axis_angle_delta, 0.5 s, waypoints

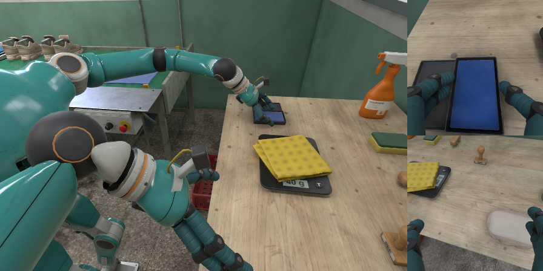R 590 -149 152, 67 21 -71, 31 -95 0, 126, tips 0 -84 140, 12 82 142, -12 82 142. L 705 365 21, 68 11 -72, 3 -99 -12, 68, tips 0 44 146, 12 -38 147, -12 -44 147. Camera 601 -351 464, -15 78 -61, 99 16 -3

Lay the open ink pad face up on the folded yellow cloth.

right position: 0.0 0.0 0.0; thumb: 0.0 -0.1 0.0; index: 0.0 0.0 0.0; middle: 0.0 0.1 0.0
left position: 0.0 0.0 0.6; rotation: -0.94 0.34 0.09 0.1; gripper: 3.9; thumb: 0.0 -1.6 -0.2; index: 0.0 1.6 -0.2; middle: 0.0 2.0 -0.2
